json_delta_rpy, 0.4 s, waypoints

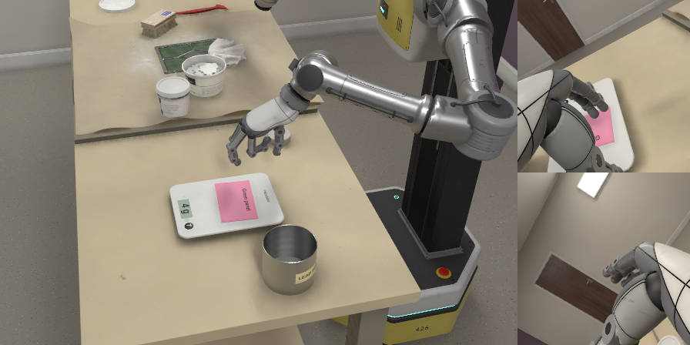R 615 0 1213, 53 84 11, 85 -53 2, 104, tips 9 -10 133, 25 112 135, 7 113 135, -11 113 131. L 584 380 984, 5 -11 -99, -99 -15 -4, 75, tips 11 -5 134, 25 -97 136, 7 -97 135, -11 -43 71. Camera 846 1499 1830, -18 -77 -62, -97 23 0

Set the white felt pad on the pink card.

{"right": {"position": {"x": 0.5, "y": 0.3, "z": -0.3}}, "left": {"position": {"x": -118.6, "y": -111.0, "z": -6.3}, "rotation": {"roll": -15.1, "pitch": -0.4, "yaw": 17.3}, "grip": 0.72, "thumb": {"thumb_x": -0.3, "thumb_y": 0.4, "thumb_z": -0.1}, "index": {"index_x": 0.0, "index_y": -0.1, "index_z": 0.0}, "middle": {"middle_x": 0.0, "middle_y": -0.2, "middle_z": -0.1}, "ring": {"ring_x": 0.0, "ring_y": 0.1, "ring_z": -0.1}}}
